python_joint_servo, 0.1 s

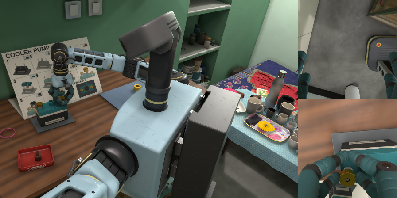R joints 76 34 -67 80 -104 102 164, 548 -188 115, 0 0 -100, 52 85 0, 0, tips 18 -4 131, 19 7 131, -19 18 131, -19 -18 131. L joints 31 119 -27 112 -64 87 -83, 338 472 221, 0 0 -100, 0 -100 0, 112, tips 19 66 131, 19 -66 131, -19 -66 131, -19 66 131. Torso joints 638. Base. Camera -160 576 811, 32 -78 -55, -89 -44 11
right.servo_j([1.328, 0.598, -1.175, 1.402, -1.817, 1.786, 2.855])
right.gripper.move(0.000)
right.move_thumb(0.018, -0.004, 0.131)
right.move_index(0.019, 0.007, 0.131)
right.move_middle(-0.019, 0.018, 0.131)
right.move_ring(-0.019, -0.018, 0.131)
left.servo_j([0.533, 2.079, -0.466, 1.947, -1.121, 1.524, -1.454])
left.gripper.move(0.112)
left.move_thumb(0.019, 0.066, 0.131)
left.move_index(0.019, -0.066, 0.131)
left.move_middle(-0.019, -0.066, 0.131)
left.move_ring(-0.019, 0.066, 0.131)
torso.move(0.638)
base.move(0.000, 0.000, 0.000)

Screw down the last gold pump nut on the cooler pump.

right.servo_j([1.328, 0.599, -1.175, 1.404, -1.817, 1.785, 2.855])
right.move_thumb(0.018, -0.001, 0.128)
right.move_index(0.019, -0.001, 0.126)
right.move_middle(-0.019, 0.009, 0.127)
right.move_ring(-0.019, -0.007, 0.127)
left.servo_j([0.534, 2.080, -0.467, 1.948, -1.121, 1.523, -1.454])
